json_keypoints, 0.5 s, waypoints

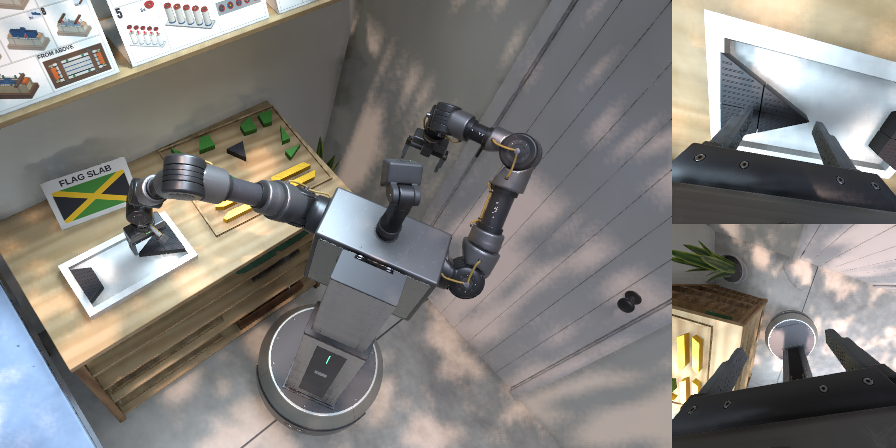R 456 -25 274, 0 0 -100, 0 -100 0, 110. L -119 670 65, 0 0 -100, -87 49 0, 83. Base. Camera -751 62 1574, 54 5 -84, 35 -92 17
{"right": {"points": [455.7, -25.2, 394.2, 455.7, 39.7, 274.2, 455.7, -90.3, 274.3]}, "left": {"points": [-118.5, 669.1, 184.8, -163.9, 694.7, 64.9, -73.7, 644.4, 64.6]}, "base": [0.0, 0.0, 0.000]}

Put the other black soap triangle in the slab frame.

{"right": {"points": [456.0, -25.5, 394.1, 456.0, 39.5, 274.1, 456.0, -90.5, 274.2]}, "left": {"points": [-119.2, 669.3, 199.7, -163.4, 694.4, 79.8, -75.1, 644.9, 79.6]}, "base": [0.2, -0.1, 0.000]}
